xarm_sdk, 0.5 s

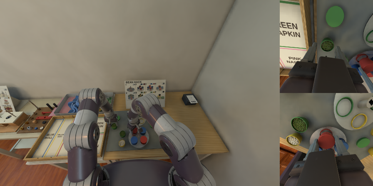R 410 36 76, 0 0 -100, 73 -68 0, 55. L 470 221 69, 0 0 -100, -5 -100 0, 62. Base. Camera 26 -1 862, 72 -2 -69, -3 -100 0
right.set_servo_cartesian([410.3, 36.5, 76.3, 179.8, 0.0, 46.8])
right.set_gripper_position(494)
left.set_servo_cartesian([470.4, 220.8, 68.5, -179.9, -0.1, -3.1])
left.set_gripper_position(564)
base.move(0.0, 0.0, 0.0)

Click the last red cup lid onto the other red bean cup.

right.set_servo_cartesian([410.2, 37.9, 60.2, 179.8, 0.0, 46.8])
right.set_gripper_position(395)
left.set_servo_cartesian([470.4, 220.8, 68.4, -179.9, -0.1, -3.1])
base.move(0.1, -0.1, 0.0)
